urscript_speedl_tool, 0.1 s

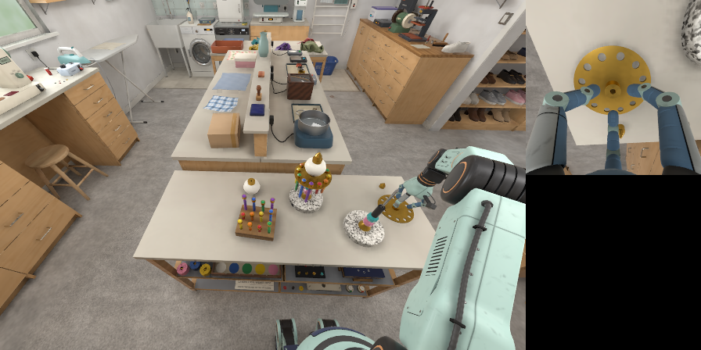R 612 687 445, -2 100 1, -83 -2 56, 46, tips 0 -31 147, 27 16 147, -27 15 146. Base. Camera 742, 0 75 66, 100 0 0

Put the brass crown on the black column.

speedl(in_tool([-0.001, -0.004, 0.017, 0.00, 0.00, 0.00]), a=5)
rq_move(171)
set_thumb([0.000, 0.000, 0.000])
set_index([0.000, 0.000, 0.000])
set_middle([0.000, 0.000, 0.000])
set_base([0.000, 0.000, 0.00])
